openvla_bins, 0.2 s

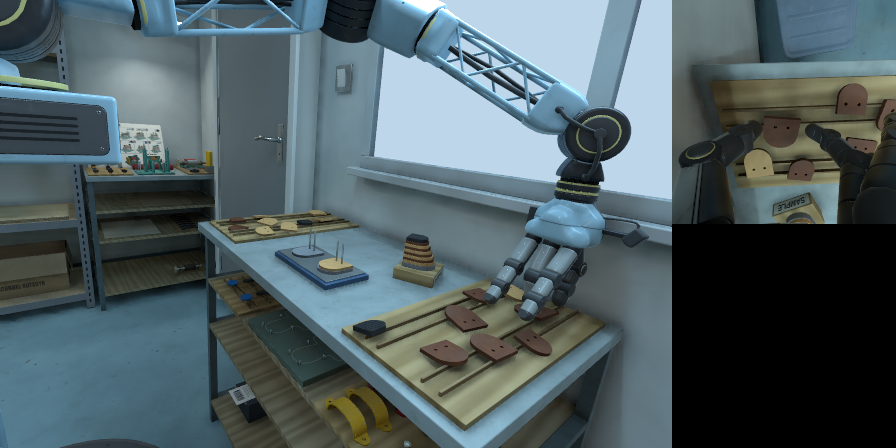R 370 130 613, -10 97 23, -85 4 -53, 58, tips 0 -42 176, 30 125 157, 0 40 178, -30 122 159. Base. Camera 307, 7 -96 -25

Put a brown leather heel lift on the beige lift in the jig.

129 128 129 128 128 128 98 128 128 128 128 128 128 128 128 128 128 128 128 128 128 128
